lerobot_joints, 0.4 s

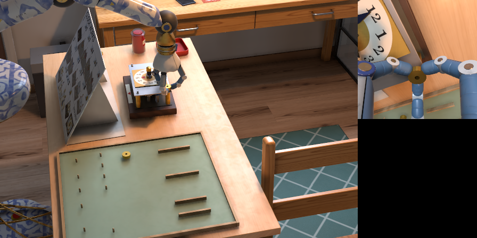R joints 0 64 -6 55 6 61 50, 677 -25 84, 0 0 -100, 57 -82 0, 18, tips 0 -17 132, 15 6 132, -15 9 132. Torso joints 582. Base. Camera 419 -1661 1183, 14 79 -59, 98 -19 -2
{"j1.pos": -0.5, "j2.pos": 63.6, "j3.pos": -6.1, "j4.pos": 55.5, "j5.pos": 6.2, "j6.pos": 61.4, "j7.pos": 50.3, "grip.pos": 13, "thumb_x.pos": 0.0, "thumb_y.pos": -16.9, "thumb_z.pos": 131.7, "index_x.pos": 15.0, "index_y.pos": 6.4, "index_z.pos": 131.9, "middle_x.pos": -14.9, "middle_y.pos": 9.2, "middle_z.pos": 132.1, "t1.pos": 581.7, "forward.pos": 0.0, "left.pos": 0.0, "turn_left.pos": 0.0}

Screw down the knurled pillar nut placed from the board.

{"j1.pos": -5.3, "j2.pos": 64.3, "j3.pos": -17.0, "j4.pos": 55.7, "j5.pos": 17.1, "j6.pos": 62.1, "j7.pos": 100.3, "grip.pos": 2, "thumb_x.pos": 0.0, "thumb_y.pos": -10.1, "thumb_z.pos": 127.7, "index_x.pos": 3.0, "index_y.pos": 4.3, "index_z.pos": 124.9, "middle_x.pos": -4.1, "middle_y.pos": 2.0, "middle_z.pos": 124.6, "t1.pos": 581.8, "forward.pos": 0.0, "left.pos": -0.2, "turn_left.pos": 0.0}
